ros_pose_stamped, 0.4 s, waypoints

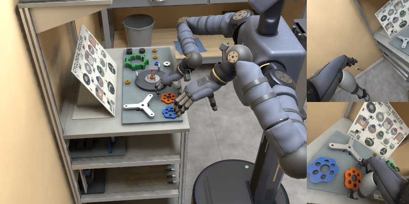R 397 -135 42, 1 0 -100, 98 -20 1, 81, tips 15 -1 124, 24 95 126, 7 95 126, -10 40 66, -21 39 59. L 340 301 335, 0 0 -100, -100 0 0, 96, tips 15 12 123, 21 -106 124, 4 -106 125, -13 -107 122, -28 -104 102. Base. Camera 481 1111 1053, -1 -76 -65, -100 3 -2
right_pose: {position: {x: 0.3972, y: -0.1346, z: 0.0423}, orientation: {x: 0.774, y: 0.633, z: 0.001, w: 0.004}}
right_gripper: {position: 0.0812}
right_thumb: {thumb_x: 0.0154, thumb_y: -0.0013, thumb_z: 0.1242}
right_index: {index_x: 0.0239, index_y: 0.0950, index_z: 0.1257}
right_middle: {middle_x: 0.0066, middle_y: 0.0947, middle_z: 0.1255}
right_ring: {ring_x: -0.0099, ring_y: 0.0399, ring_z: 0.0660}
right_little: {little_x: -0.0211, little_y: 0.0386, little_z: 0.0592}
left_pose: {position: {x: 0.3399, y: 0.3009, z: 0.3353}, orientation: {x: 0.707, y: -0.707, z: 0.000, w: 0.000}}
left_gripper: {position: 0.0960}
left_thumb: {thumb_x: 0.0151, thumb_y: 0.0120, thumb_z: 0.1231}
left_index: {index_x: 0.0211, index_y: -0.1057, index_z: 0.1242}
left_middle: {middle_x: 0.0040, middle_y: -0.1062, middle_z: 0.1253}
left_ring: {ring_x: -0.0125, ring_y: -0.1069, ring_z: 0.1216}
left_little: {little_x: -0.0281, little_y: -0.1044, little_z: 0.1022}
base: {forward: 0.0000, left: 0.0000, turn_left: 0.000}

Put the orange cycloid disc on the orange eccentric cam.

right_pose: {position: {x: 0.3973, y: -0.1351, z: 0.0262}, orientation: {x: 0.772, y: 0.636, z: 0.004, w: 0.008}}
right_gripper: {position: 0.0818}
right_thumb: {thumb_x: 0.0156, thumb_y: -0.0019, thumb_z: 0.1245}
right_index: {index_x: 0.0239, index_y: 0.0952, index_z: 0.1257}
right_middle: {middle_x: 0.0065, middle_y: 0.0949, middle_z: 0.1255}
right_ring: {ring_x: -0.0099, ring_y: 0.0400, ring_z: 0.0662}
right_little: {little_x: -0.0207, little_y: 0.0388, little_z: 0.0584}
left_pose: {position: {x: 0.3398, y: 0.3007, z: 0.3354}, orientation: {x: 0.707, y: -0.707, z: 0.000, w: 0.000}}
base: {forward: 0.0002, left: 0.0000, turn_left: 0.001}
